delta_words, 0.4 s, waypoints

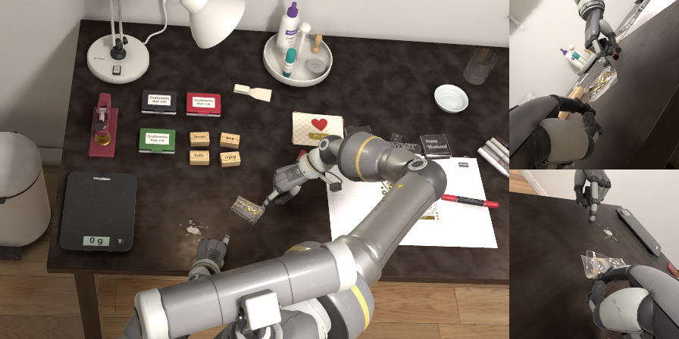R 268 1589 999, -5 100 -1, -96 -5 -29, 0, tips 28 66 79, 24 92 102, 5 34 54, -8 31 50, -19 31 46. L 102 1596 831, -2 92 39, -29 37 -88, 0, tips 27 -65 80, 24 -92 102, 5 -33 54, -8 -32 50, -18 -32 46. Camera 2360, 10 82 56, 99 -12 0

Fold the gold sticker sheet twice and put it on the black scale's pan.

R near 4 tipaway 0t499500501i500500500m500500500r500500500l500500500 L right 0t500501501i500501500m500500501r500500500l500501501
